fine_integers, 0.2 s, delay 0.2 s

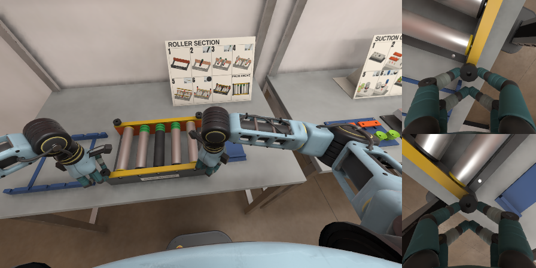R 355 -69 96, 0 -1 -100, 68 -74 0, 23, tips 18 -20 130, 19 19 131, -19 5 127, -19 -5 127. L 364 308 96, 0 0 -100, -95 -33 0, 23, tips 19 19 130, 19 -20 131, -19 -5 126, -19 5 126. Base. Camera 124 -8 614, 58 -6 -81, -11 -99 0
35502,-6900,9637,29247,11374,-75,2252,1783,-1998,13017,1857,1874,13058,-1857,515,12676,-1857,-513,12675,36373,30796,9585,-25572,18234,86,2289,1929,1916,13015,1857,-1993,13072,-1857,-525,12611,-1857,524,12609,0,0,0

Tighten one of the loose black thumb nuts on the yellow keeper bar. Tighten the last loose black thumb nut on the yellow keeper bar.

35600,-6765,9693,29215,11466,-74,2075,1738,-2105,13021,1857,2028,13059,-1857,572,12679,-1857,-670,12678,36340,30826,9620,-25808,17906,90,2049,1948,2038,13028,1857,-2089,13019,-1857,-582,12616,-1857,630,12664,-4,-8,-6
